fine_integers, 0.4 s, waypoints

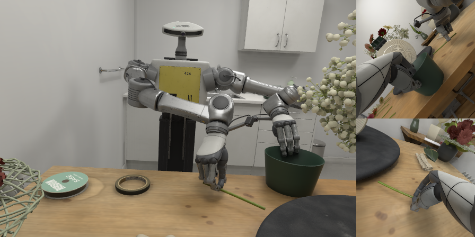R 797 124 28, 16 19 -97, 82 -57 2, 0, tips 19 44 122, 19 60 124, 7 48 71, -11 45 64. L 641 364 83, 54 10 -84, -83 26 -50, 1, tips 17 -39 135, 25 -57 136, 6 -56 135, -11 -62 132. Camera 1363 8 345, -97 0 -23, -1 100 5
79747,12402,2821,-26806,-14059,-3530,0,1857,4413,12245,1911,5982,12356,697,4785,7098,-1090,4491,6369,64108,36438,8280,-16100,20472,-3581,128,1660,-3898,13459,2482,-5662,13578,634,-5630,13510,-1121,-6199,13194

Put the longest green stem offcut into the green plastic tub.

78943,13350,10761,-25573,-17890,-4886,0,1957,5213,11945,2045,5298,12059,697,4885,6798,-1090,4591,6069,64097,36446,8270,-16096,20453,-3600,0,1657,-4488,13266,2415,-5318,13465,634,-5603,13499,-1119,-5996,13088
